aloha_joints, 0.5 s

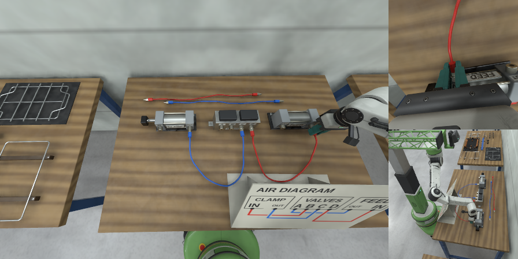R joints 81 81 -122 100 75 -61 24, 708 -326 911, -2 0 -100, -1 100 0, 14. Torso joints 585. Base. Head 0 69. Camera 498 195 1479, 36 0 -93, 0 -100 0
[1.418, 1.417, -2.138, 1.737, 1.305, -1.066, 0.418, 0.15, 0.585, 0.000, 0.000, 0.000, 0.000, 1.201]

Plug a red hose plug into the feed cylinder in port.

[1.424, 1.415, -2.137, 1.743, 1.294, -1.062, 0.423, 0.00, 0.585, 0.000, 0.000, 0.000, 0.000, 1.201]
